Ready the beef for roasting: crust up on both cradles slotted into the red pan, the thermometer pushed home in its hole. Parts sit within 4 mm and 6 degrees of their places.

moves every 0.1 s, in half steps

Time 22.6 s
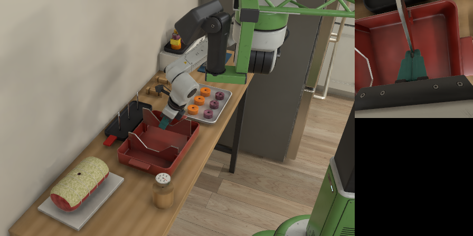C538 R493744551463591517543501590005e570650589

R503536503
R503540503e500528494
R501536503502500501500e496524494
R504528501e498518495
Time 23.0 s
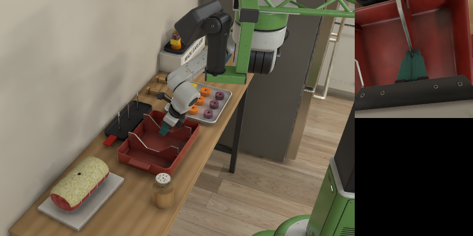C538 R493752551461590518543500590005e571656587

R504516501
R504508501
hold
hold
R501500503500500500523
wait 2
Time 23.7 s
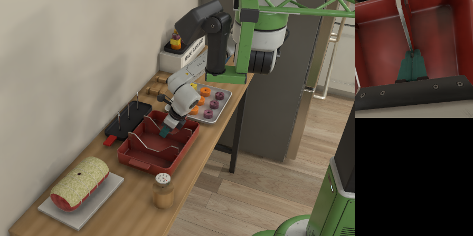C538 R493753551461590518543500590005e571658587

hold
hold
hold
hold
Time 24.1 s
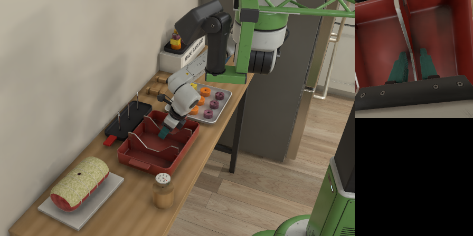C538 R493753552461590518543500590028e571658587

hold
R501492498500500500540
R501456498500500500540
R501418498500500500540
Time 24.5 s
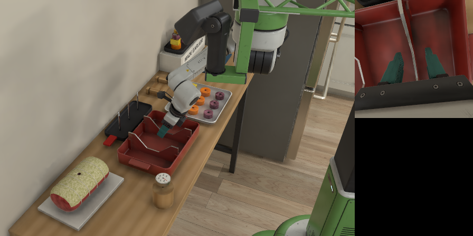C538 R493747551461590518543500590050e572656587

R501398498500500500540e501426515
R501396496500500500540e500422513
R499392497e503418510
R499398502e506416506
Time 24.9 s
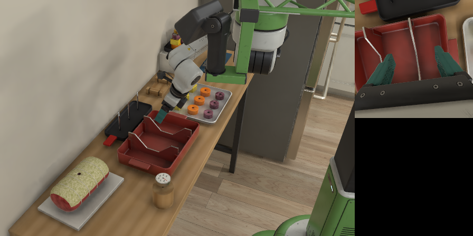C538 R493725551461590518543500590086e573640590

R499436502
R500476500
hold
hold
hold
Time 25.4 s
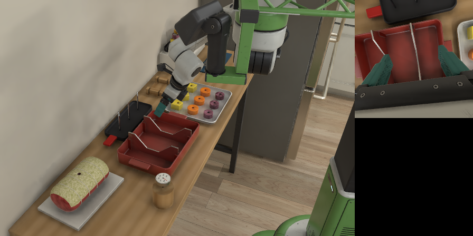C538 R493720551461590518543500590094e573632590

B499501500
B496505500
B492511500
B489517500
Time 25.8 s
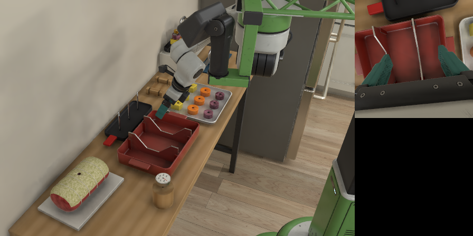C538 R496720547461590518543500590094e575632588

B485522500
B481527500
B478532500
B476536499
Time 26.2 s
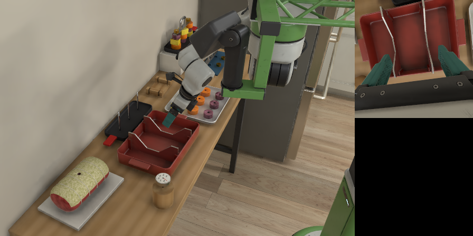C538 R503720534461590518543500590094e582632575

B474539499
B472541500
B471542500
B470543500
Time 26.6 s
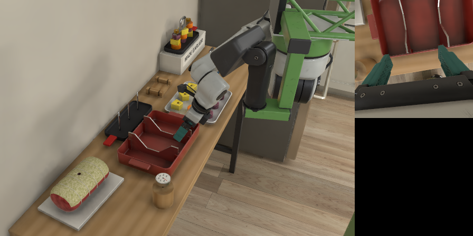C538 R513720514461590518543500590094e592632556

B470543500
B471543500
B472541500
B474538499
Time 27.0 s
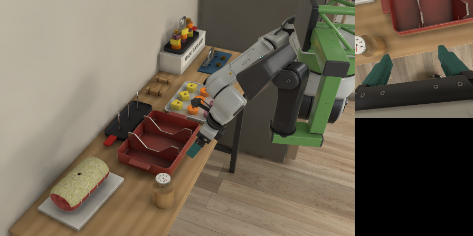C538 R524720494461590518543500590094e602632536

B476535499
B478531500
B482526500
B486521500
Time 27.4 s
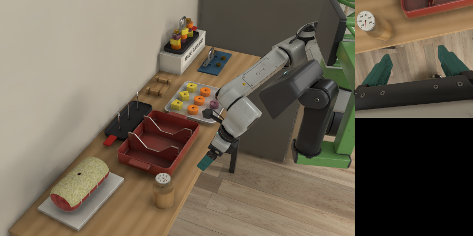C538 R531719481461590519543500590094e610632521

B489515500
B493509500
hold
hold
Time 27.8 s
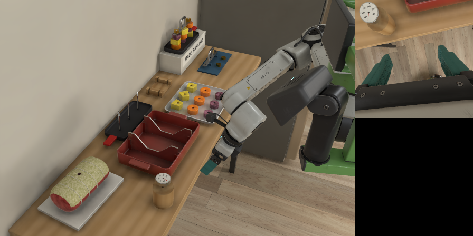C538 R533720477461590518543500590094e613632516

hold
hold
hold
hold
R490494492487492506500
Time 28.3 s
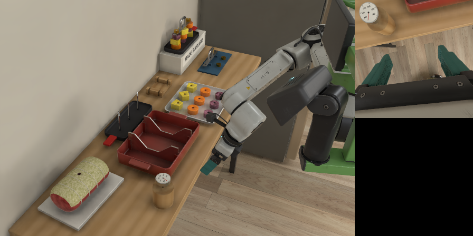C538 R533720477461590518543500590094e613632516

R480490484474484512500
R477486481467482516500
R477482481466482517500
R475480480466484517500
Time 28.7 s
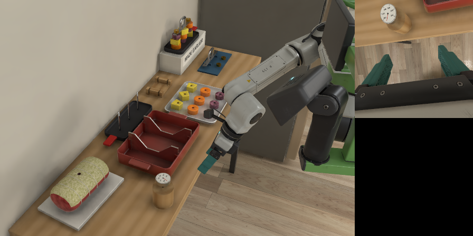C538 R528717473451587495531523592094e620628515

R474482478465486519500e503468497
R468480478467492522500
R460478481468498523500
R455478484468504523500
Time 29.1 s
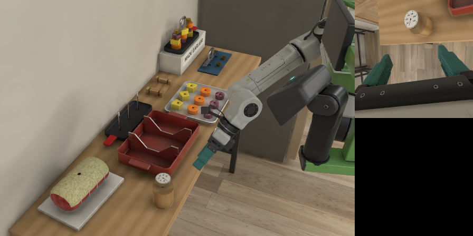C538 R522713469441575472520548586094e621626514

R448478485468508523500
R444478484470514523500
R440482484473520522500
R442486485475526521500
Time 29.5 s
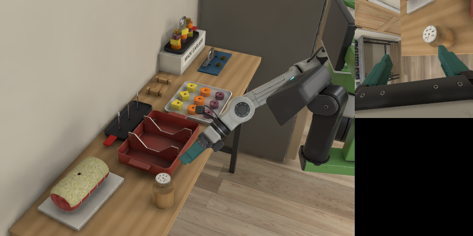C538 R510709466427558464518567572094e627647512

R443490486479528518500
R447496487481528517500e398432529
R448500492484526514500
R446504497485530512500
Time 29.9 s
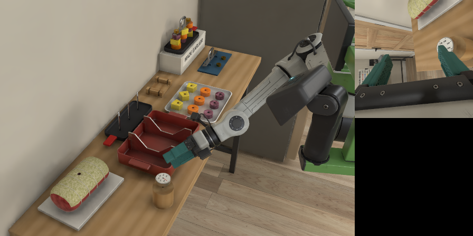C538 R498708464414544473522579557094e609639516

R441502500483534511500
R439504499484536509500
R439508499485536507500
R437510496483536505500
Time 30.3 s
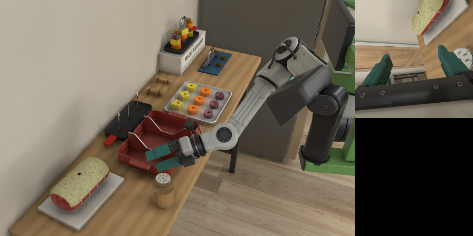C538 R485709464407535490528587541094e594645516

R434512495482536504500
R432516494482536502500e424556475
R431520496484538498500
R431524496483536494500
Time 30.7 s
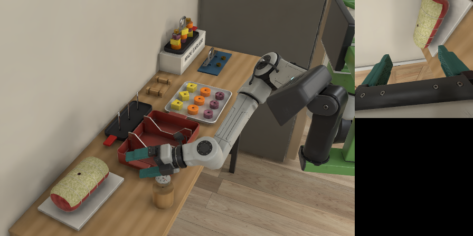C538 R471712463407534511536591521094e578656511

R434528495481534493500
R437530496480534491500
R441530500481534487500
R442532500480532484500e432520458
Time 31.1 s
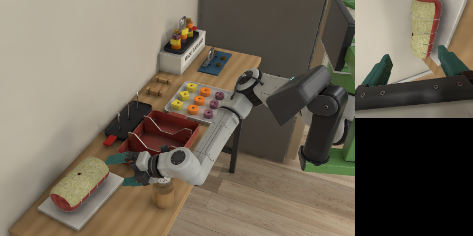C538 R457719463414543528544590498094e564665503

R443534498479530482500
R445536499481528482500
R447538500483524483500
R451542506486518486500
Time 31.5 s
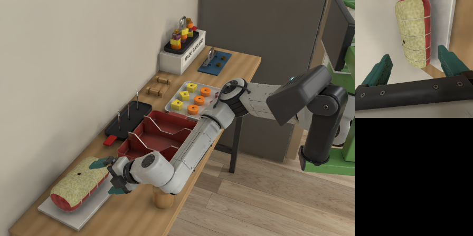C538 R446727464427557537552582476094e551669494

R456548510490512492500
R471538511
R488518504
hold
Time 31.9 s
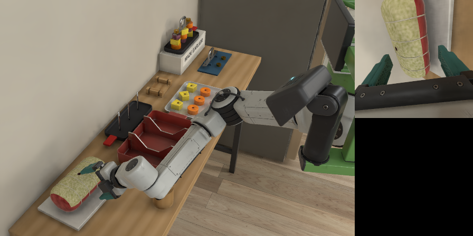C538 R439734465431561538554579470094e546672488

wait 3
R500498500
hold
hold
R497500501
R487508512501500498500e491496495
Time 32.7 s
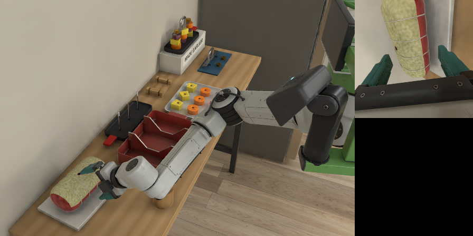C538 R439734465431561538554579470094e546672488

R477518523e486494491
R469522527
R468522524
R473516516
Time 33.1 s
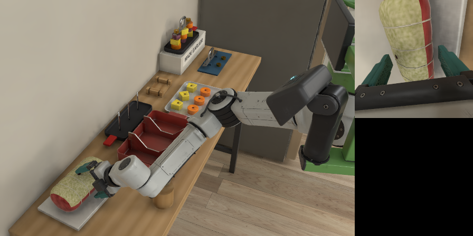C538 R433738471431562539554579470094e543672486

R479508510
R485502505
R489498502
R492492504
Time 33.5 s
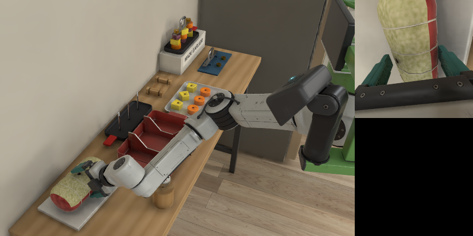C538 R430740472432562538554578470094e541672483

R492482504
R490476503
R490474503
R488476504
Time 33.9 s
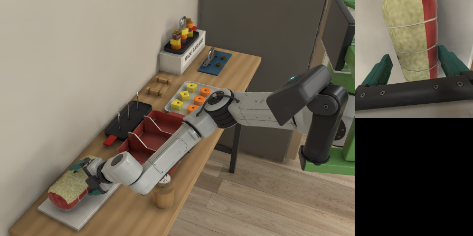C538 R428737473432562538555578470094e540671484

R488478504
R490482505
R492486505
R492490504
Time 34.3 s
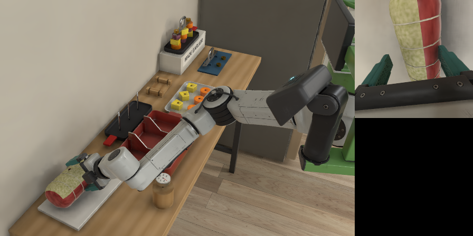C538 R426733474432562538554578470094e539669484

R495496502500500500500
R497502501497500497500
R500508500496500494500
R503510499
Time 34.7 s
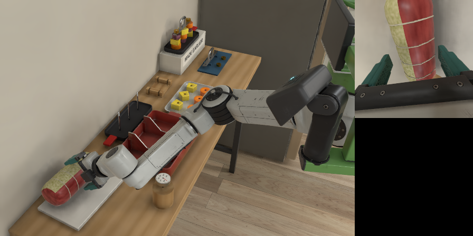C538 R425733474433564537556577469094e538668484

R503510499499500497500
R502506501
hold
hold
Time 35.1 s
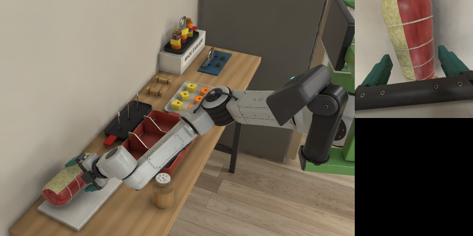C538 R425735474434565537557576469094e538668483

hold
R494506506e495498496
R487512512501500503500e491502490
R483516513
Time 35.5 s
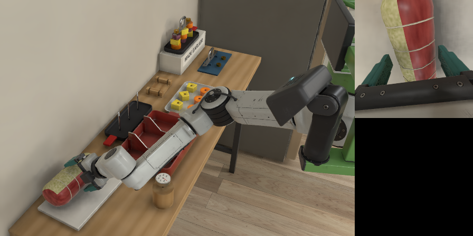C538 R424736475433564537556577469094e537668482

R482518508
R484516509
R488514510
R489512507
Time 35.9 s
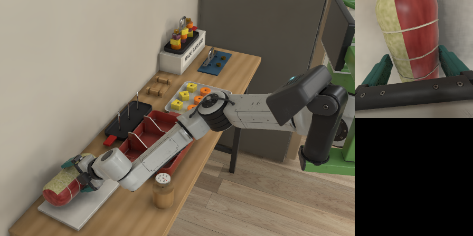C538 R421740478433564537556577469094e535670479

R490510505
R495506502
hold
hold
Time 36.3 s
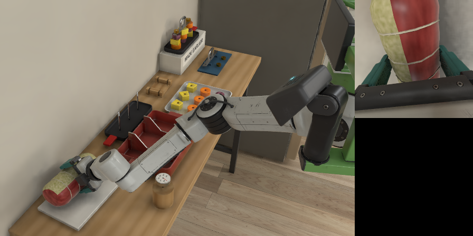C538 R419741478433564537556577469094e534671477

R500498500500500500460
R500498500500500500460
R500500500500500500460
R500500500500500500460
R499498502500500500490
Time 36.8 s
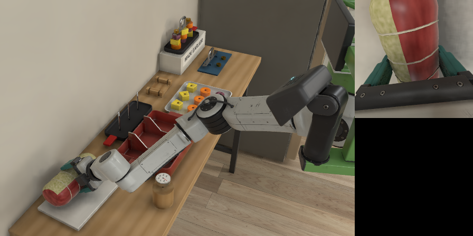C538 R419742478433564537556577469088e534671477

R499498502500500500490
R499498502500500500490
R497496501
R497492503
R497486501
R497474501
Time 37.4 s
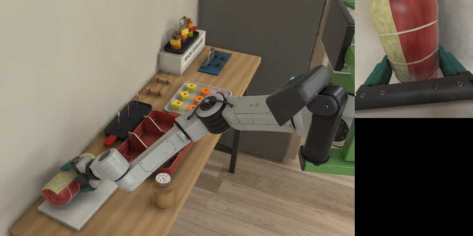C538 R419741478434565537557576468088e534671477

R496454499
R499434497
R502420494e502456530
R503420499e502460529
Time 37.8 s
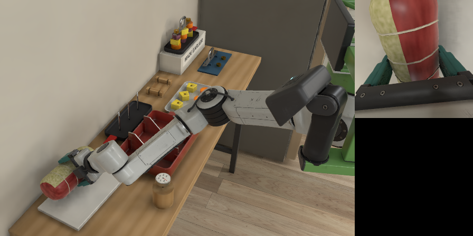C538 R419731478434566537557576468088e534665481

R502444501e502476518
Re501490504
hold
hold
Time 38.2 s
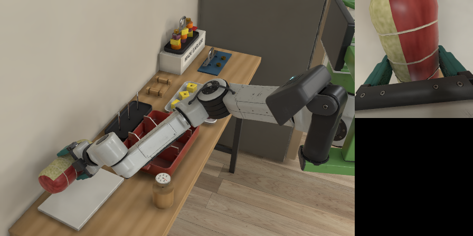C538 R419726478434565537557576468088e535662483

hold
R503490499502500505500
R507488505
R532486529504500506500e530496534
R561480556505498510500e560496564
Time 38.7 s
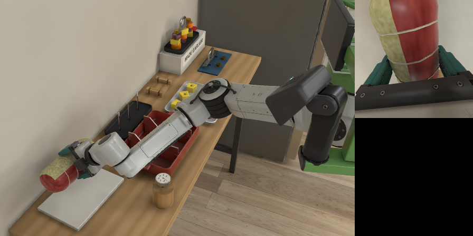C538 R421725480432563538556577470088e537662486

R580480572506498513500
R583482571507498511500
R582482566505498510500
R582482568504498512500
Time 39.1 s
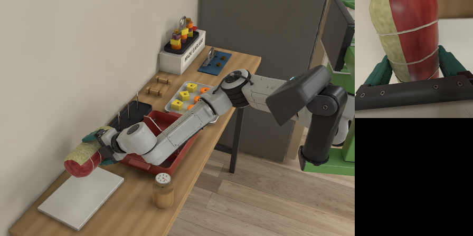C538 R438722494428557538551582473088e556663500

R581480570506498513500e598506546
R580480567507500511500e595502539
R582484568507500511500e597506531
R586492567506498513500
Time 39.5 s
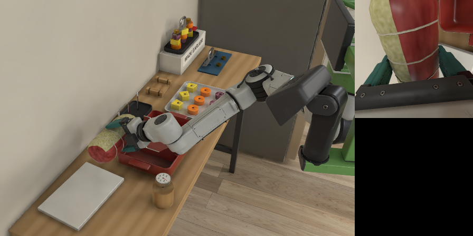C538 R455720508424551540545586477088e577663508

R586492567506498513500
R584488567507498511500
R580486567505500510500
R575490568504500512500
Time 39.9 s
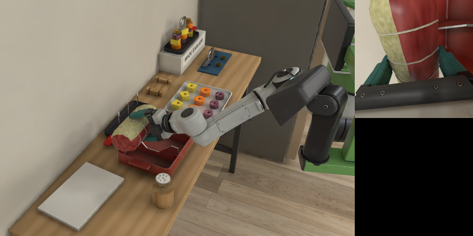C538 R473719523420544540540590481088e599667510

R567494561505500510500
R563500555505500508500
R556502546505498508500
R547504540504500508500
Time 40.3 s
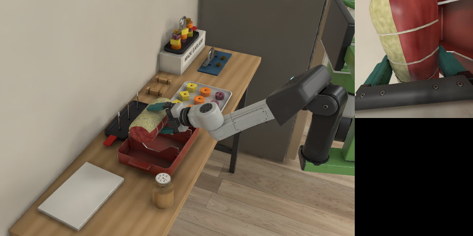C538 R486720534417538540535592484088e615673506

R528500523502500507500
R510496508
hold
hold
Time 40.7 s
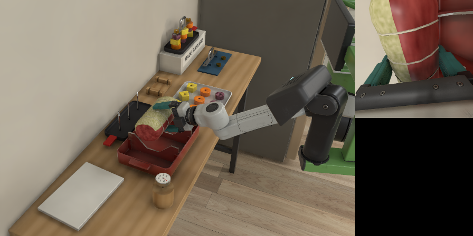C538 R490721538416537540533593484088e619676504

hold
hold
R501492498503500503500
R501490496
hold
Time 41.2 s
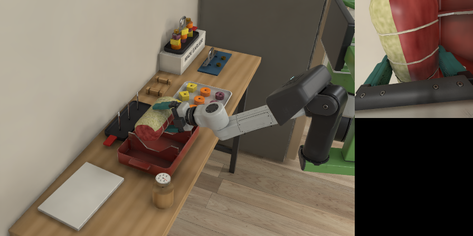C538 R490721537416536540533593485088e619677504

hold
hold
R501506498499502502500
R501520496e493512495
